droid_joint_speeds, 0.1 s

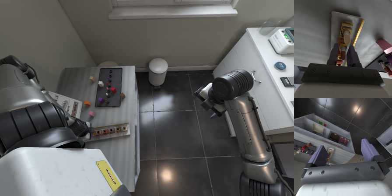R joints 62 8 -60 95 62 -115 73, 493 18 382, 0 0 -100, 0 -100 0, 94. L joints -32 74 -62 128 -7 -52 55, -6 350 74, 0 0 -100, 52 85 0, 26. Torso joints 522. Base. Camera 198 45 857, 26 30 -92, 76 -65 0

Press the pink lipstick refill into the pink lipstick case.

[0.00, 0.00, 0.00, 0.00, 0.00, 0.00, 0.00, 0.00, -0.10, 0.19, 0.01, 0.26, -0.08, -0.09, 0.12, 0.72, 0.000, 0.000, 0.000, 0.00]
